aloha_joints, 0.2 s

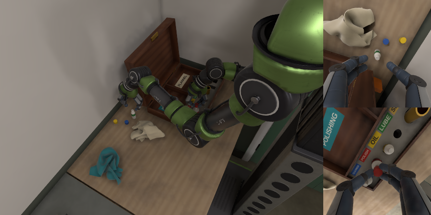R joints -24 -24 124 10 -64 163, 336 -89 97, -3 -3 -100, -77 -64 5, 10, tips 0 -15 145, 12 13 146, -12 12 145. L joints -19 17 82 -23 -66 -143, 615 77 105, 0 0 -100, 97 26 0, 42, tips 0 30 145, 12 -29 147, -12 -29 146. Torso joints 736. Base. Camera 114 593 983, 33 -52 -79, -87 -49 -3
[-0.335, 0.305, 1.426, -0.406, -1.154, -2.492, 0.33, 0.000, 0.030, 0.145, 0.012, -0.029, 0.147, -0.012, -0.029, 0.146, -0.426, -0.411, 2.165, 0.177, -1.125, 2.849, 0.08, 0.000, -0.015, 0.145, 0.012, 0.013, 0.146, -0.012, 0.012, 0.145, 0.736, 0.000, 0.000, 0.000]

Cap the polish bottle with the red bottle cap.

[-0.335, 0.305, 1.426, -0.406, -1.154, -2.492, 0.33, 0.000, 0.030, 0.145, 0.012, -0.029, 0.147, -0.012, -0.029, 0.146, -0.428, -0.411, 2.155, 0.176, -1.114, 2.850, 0.00, 0.000, -0.002, 0.140, 0.012, 0.000, 0.141, -0.012, 0.002, 0.141, 0.736, 0.000, 0.000, 0.000]
